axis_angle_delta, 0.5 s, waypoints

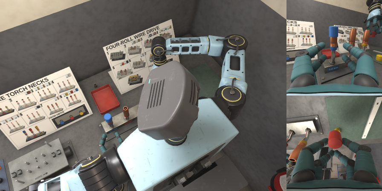R 386 -188 184, -26 2 -97, -10 -100 0, 27, tips 18 -19 131, 19 24 131, -19 5 131, -19 -6 131. L 290 150 120, 90 -38 22, -39 -92 0, 42, tips 19 29 131, 19 -30 132, -19 -29 131, -19 29 131. Base. Camera -88 165 1079, 45 -23 -86, -49 -87 -2

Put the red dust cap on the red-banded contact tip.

right position: -2.3 10.5 6.1; rotation: 0.04 0.12 -0.99 2.1; gripper: 1.3; thumb: 0.0 1.0 -0.4; index: 0.0 -1.7 -0.5; middle: 0.0 -1.6 -0.8; ring: 0.0 1.7 -0.9
left position: 0.0 0.0 0.0; gripper: 4.2; thumb: 0.0 0.0 0.0; index: 0.0 0.0 0.0; middle: 0.0 0.0 0.0; ring: 0.0 0.0 0.0
base: 0.0 0.0 0.0
